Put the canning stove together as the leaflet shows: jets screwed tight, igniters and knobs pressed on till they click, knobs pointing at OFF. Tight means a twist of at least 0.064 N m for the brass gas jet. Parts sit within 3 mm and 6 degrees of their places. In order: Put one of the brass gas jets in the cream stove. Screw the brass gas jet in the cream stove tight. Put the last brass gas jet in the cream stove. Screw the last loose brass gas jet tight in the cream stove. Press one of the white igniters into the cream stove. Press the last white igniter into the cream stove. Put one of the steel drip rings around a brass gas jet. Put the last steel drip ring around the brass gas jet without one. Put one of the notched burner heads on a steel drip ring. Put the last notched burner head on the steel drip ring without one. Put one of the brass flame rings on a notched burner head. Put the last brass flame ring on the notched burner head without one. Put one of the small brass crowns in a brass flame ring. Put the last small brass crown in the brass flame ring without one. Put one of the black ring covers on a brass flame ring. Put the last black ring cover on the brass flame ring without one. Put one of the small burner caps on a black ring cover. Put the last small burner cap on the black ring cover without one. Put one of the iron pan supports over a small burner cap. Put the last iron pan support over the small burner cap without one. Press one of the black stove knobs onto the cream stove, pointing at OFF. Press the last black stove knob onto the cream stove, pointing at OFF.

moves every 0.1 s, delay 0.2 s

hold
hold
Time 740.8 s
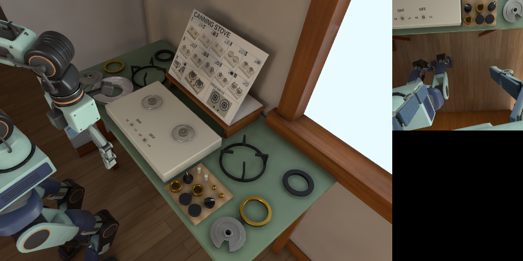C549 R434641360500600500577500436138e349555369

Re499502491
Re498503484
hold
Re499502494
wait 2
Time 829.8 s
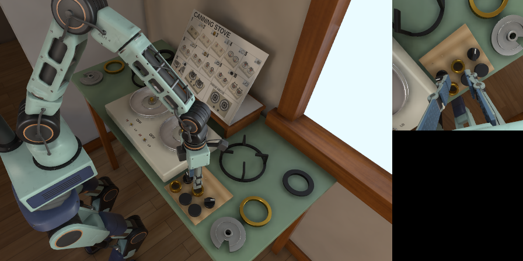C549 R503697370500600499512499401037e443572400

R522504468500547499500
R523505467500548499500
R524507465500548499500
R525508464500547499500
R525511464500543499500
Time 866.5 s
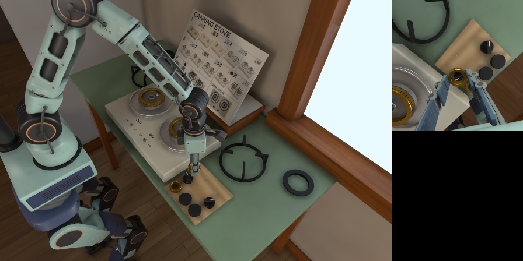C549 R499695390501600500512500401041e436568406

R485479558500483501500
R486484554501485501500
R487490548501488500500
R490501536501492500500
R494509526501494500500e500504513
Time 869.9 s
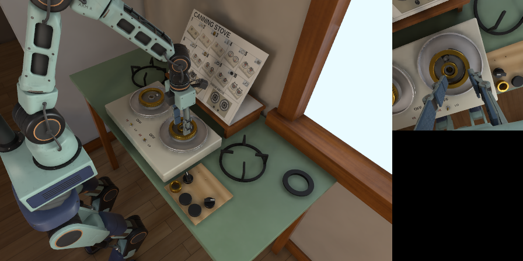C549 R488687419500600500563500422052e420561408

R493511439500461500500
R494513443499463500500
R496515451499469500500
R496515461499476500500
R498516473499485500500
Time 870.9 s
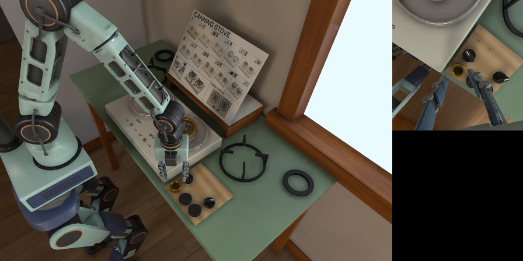C549 R483699377499600500600501498052e428562392

hold
hold
R500512500
R501524500
R501527500
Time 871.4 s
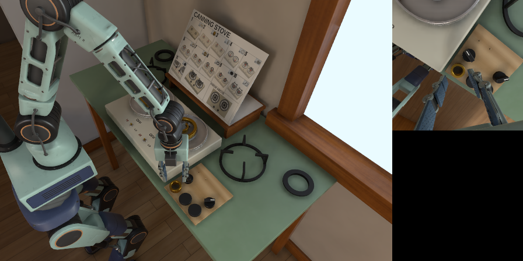C549 R483699377500600500600500498052e428562393

R500522500
R499516500
R500511499500500499460
R500505500500499499460
R500501500500500500460
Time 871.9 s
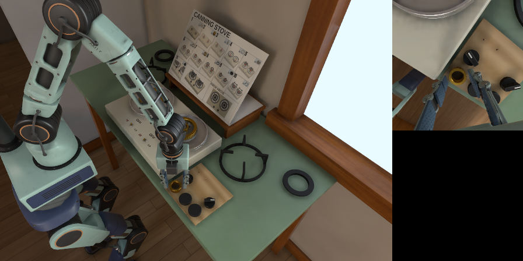C549 R483711377499600500600501498052e438567392

R500500500500500500460
R501500500500500500490
R500500500500500500490
R500500500500500500490
hold
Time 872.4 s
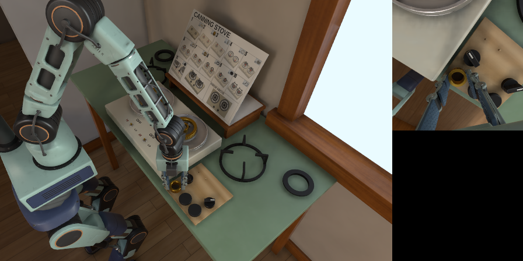C549 R483712377500600500600500498040e439568392

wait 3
R500488500
R500476501
R500467501e475486506
R500465502
R498469509500501501500
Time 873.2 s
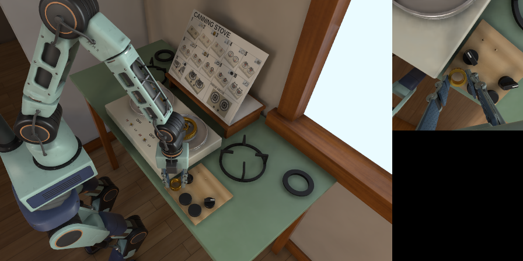C549 R483705377500600500600500498040e432564393

R495475517
R491481529500502500500
R488483540500503500500
R485486549500504500500
R483489556500505501500
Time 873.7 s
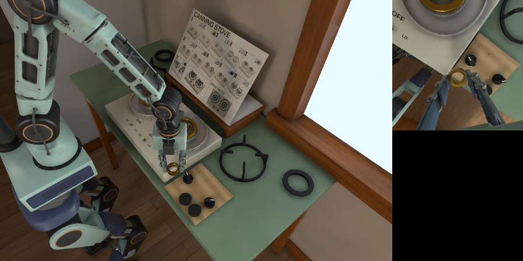C549 R481691387500600500600500495040e417558396

R481492560500505500500
R481495560501505500500
R480496558501505501500
R481496558501506501500
R481496559501506500500
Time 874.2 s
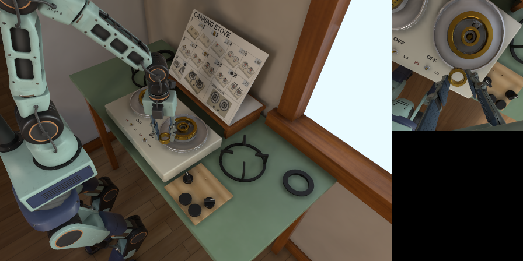C549 R472687415501600499599499488040e410556399

R482495560501505500500
R482496560501505501500
R482497559501505501500
R483499556501504500500
R485501551501504500500
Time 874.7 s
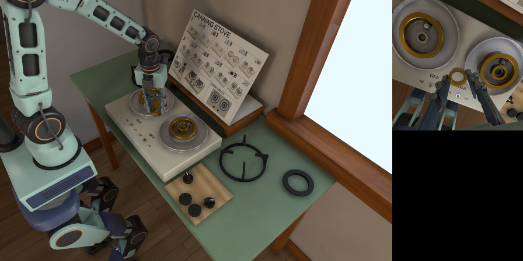C549 R462684450500600499597500477040e409558410

R488506541502503500500
R490510531
R494512519501501500500
R497512509
R500508503
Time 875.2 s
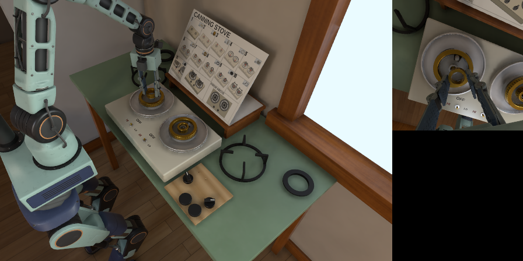C549 R455687473500600500596500472040e411562421

R500503500
hold
hold
R500500499
R500502499
R501507499
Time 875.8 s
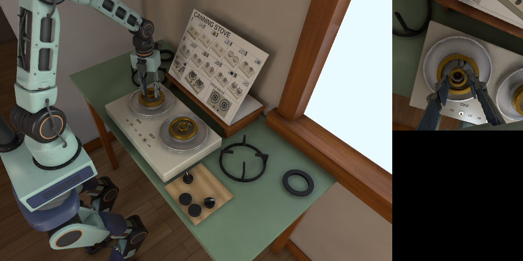C549 R454690474500600500596500471040e412563422

R501511499
R500508499
hold
hold
R500501500500500500514
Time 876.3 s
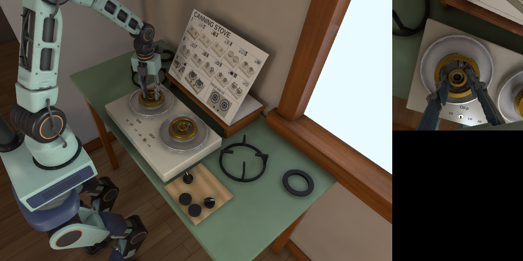C549 R454693474500600500596500471040e413564424

R500501500500500500508
hold
hold
hold
hold
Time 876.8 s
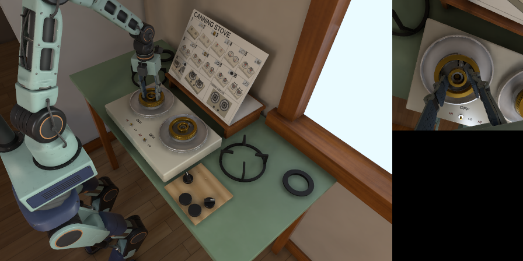C549 R454694474500600500596500471048e413564424

R500491501
R499482503500500500540
R496483510501500500540
R493489520502500499540
R488496534502500499540
R483501547504501499540
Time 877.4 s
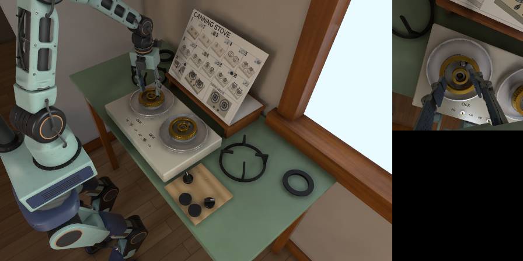C549 R453687478501600502596500471068e411563422

R483506558506501499539e495513527
R485509563507501498500e496516532
R488511564507501498500e498519532
R491512563508501497500
R495511564509501497500
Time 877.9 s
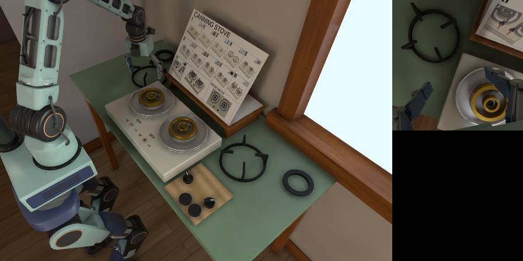C549 R445690509503599510595500469121e409570437

R500508564510501497500
R506508566510501497500
R510509567510501498500
R513511567509501498500
R517513564509501497500
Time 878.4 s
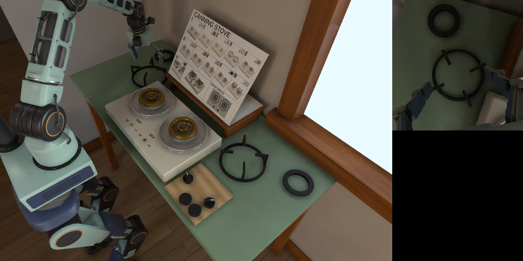C549 R445695540508597524595500468121e410582451

R519515562509500497500
R521517557508500497500
R521520546507501498500
R517523535506501498500
R512522521
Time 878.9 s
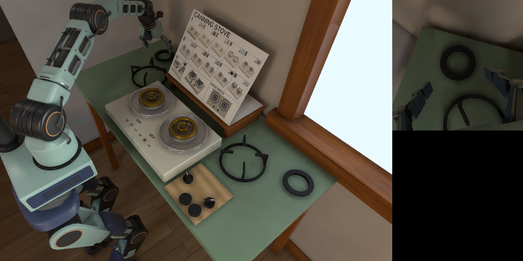C549 R455703573513593535594500467121e415610468

R507520511503500499500
R504512504
hold
hold
hold
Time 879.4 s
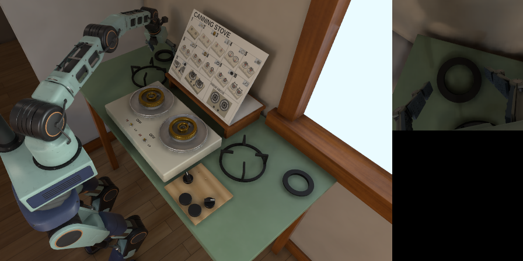C549 R459712581514591539594500466121e418629473

R501507501
R501513501
R501514500
R500508500501500500460
R500503500501500500460
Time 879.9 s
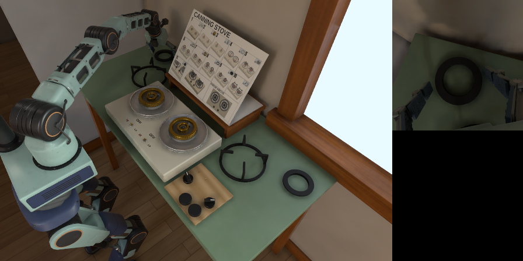C549 R459716581514591539594500466121e419632473

R500501500500500500460
R500500500500500500460
R500501500500500500490
R500501500500500500490
R500501500500500500490
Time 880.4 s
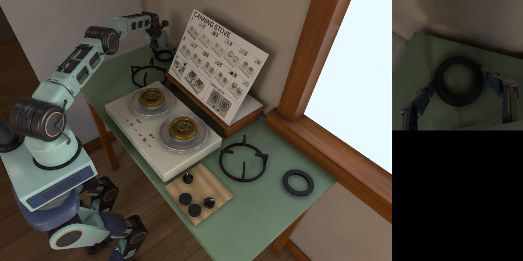C549 R459717581514590540594500466108e419632473

hold
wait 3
R500490500
R500478500500501500500
R497466496
R493465489500502500500
